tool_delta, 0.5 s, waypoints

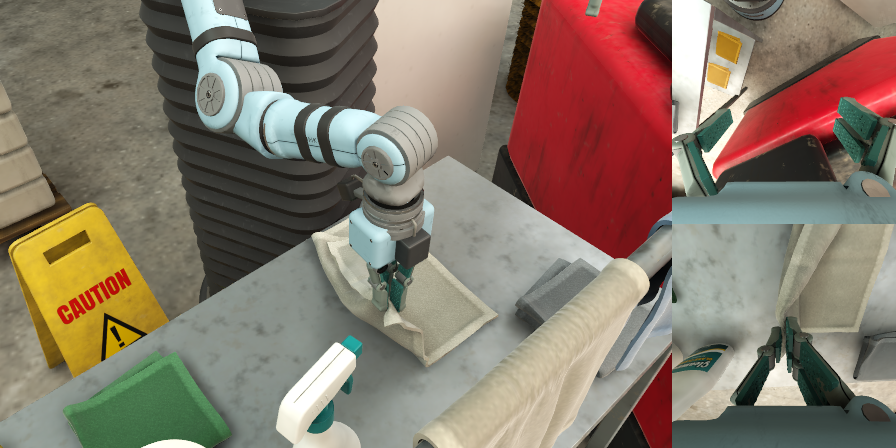R 56 578 464, 0 100 1, 81 -1 59, 4. L 450 450 1013, 0 100 0, 42 0 91, 120. Camera 714, -1 70 71, 100 1 0

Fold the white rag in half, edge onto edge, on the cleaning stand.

R498499503501500500496 L499500501500500500500
